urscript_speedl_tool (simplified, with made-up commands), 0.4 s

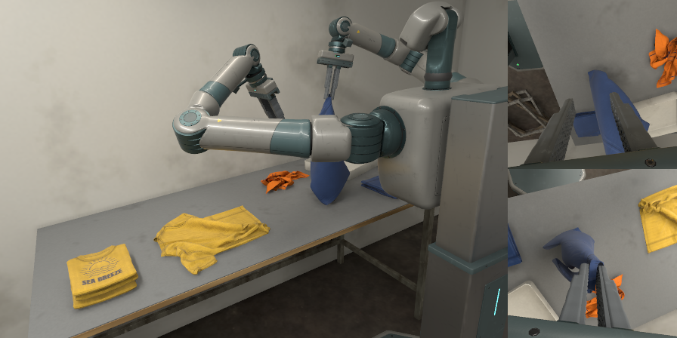R 279 228 1396, -20 97 -16, -97 -22 -6, 12. L 68 281 1231, 37 91 21, -49 0 87, 50. Base. Camera 665, -3 34 94, 100 8 0

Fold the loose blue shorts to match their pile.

right: speedl(in_tool([0.001, 0.001, -0.003, 0.04, -0.01, -0.63]), a=5)
right: rq_move(243)
left: speedl(in_tool([0.000, 0.000, 0.000, 0.00, 0.00, 0.00]), a=5)
left: rq_move(155)
set_base([0.000, 0.000, 0.000])
